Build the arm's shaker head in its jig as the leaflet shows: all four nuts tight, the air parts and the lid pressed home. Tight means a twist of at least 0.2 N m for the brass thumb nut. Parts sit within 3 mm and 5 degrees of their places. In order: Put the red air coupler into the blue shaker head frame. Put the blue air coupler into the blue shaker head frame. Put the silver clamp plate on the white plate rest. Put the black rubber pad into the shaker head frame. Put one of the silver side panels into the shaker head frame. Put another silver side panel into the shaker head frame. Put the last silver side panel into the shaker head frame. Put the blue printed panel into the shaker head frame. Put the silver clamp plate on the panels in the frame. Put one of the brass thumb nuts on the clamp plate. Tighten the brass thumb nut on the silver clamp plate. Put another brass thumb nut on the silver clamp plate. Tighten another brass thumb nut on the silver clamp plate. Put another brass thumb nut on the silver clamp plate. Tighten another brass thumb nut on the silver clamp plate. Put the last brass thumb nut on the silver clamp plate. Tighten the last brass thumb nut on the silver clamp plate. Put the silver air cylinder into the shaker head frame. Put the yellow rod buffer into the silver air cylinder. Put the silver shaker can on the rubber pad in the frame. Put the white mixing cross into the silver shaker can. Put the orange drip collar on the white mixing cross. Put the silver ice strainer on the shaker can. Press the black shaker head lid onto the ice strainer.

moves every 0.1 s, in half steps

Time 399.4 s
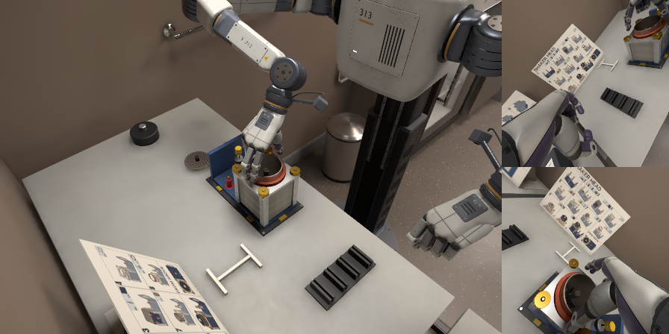C545 R504657405500600500434500425096t515487623i524606624m506606625r490540566l478540559e467584484 L579645337500600500597500524020t517477606i517428608m506456574r490460566l478461559e682592360

hold
hold
hold
R500500500
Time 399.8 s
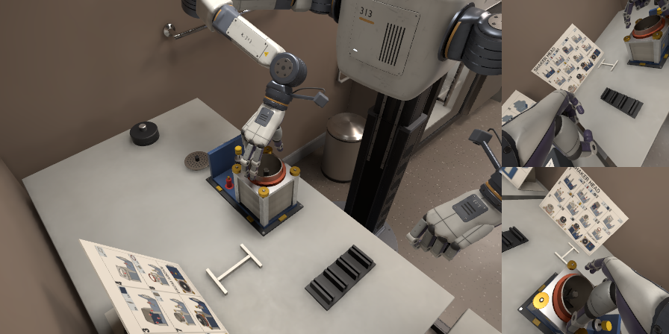C545 R504655405500600500434500425096t515488623i524606624m506606625r490540566l478540559e467582484 L579645337500600500597500524020t517477606i517428608m506456574r490460566l478461559e682592360

hold
hold
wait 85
R495490505500496500500t500514502i500485502m500489500
R486480513500492500500t500515502i500483502m500488500
